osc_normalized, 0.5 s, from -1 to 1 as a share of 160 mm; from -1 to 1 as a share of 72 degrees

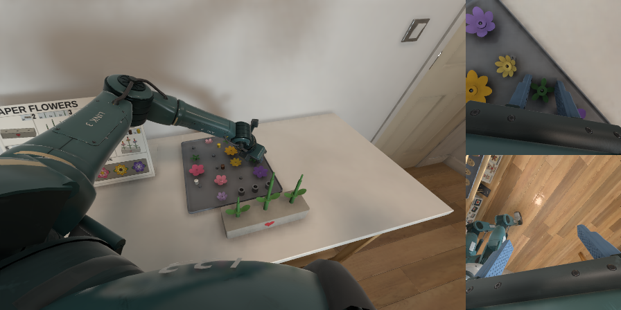R 230 -542 1149, 0 0 -100, 0 -100 0, 110. L 609 182 842, 49 -11 -86, -22 -97 0, 39. Base. Head 26 44. Camera 103 36 1357, 65 31 -70, 44 -90 0

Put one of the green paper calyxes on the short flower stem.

[0.000, 0.000, 0.000, 0.000, 0.000, 0.000, -1.00, 0.000, 0.001, 0.130, 0.000, 0.000, 0.000, 0.36, 0.000, 0.000, 0.000, 0.000, 0.000]
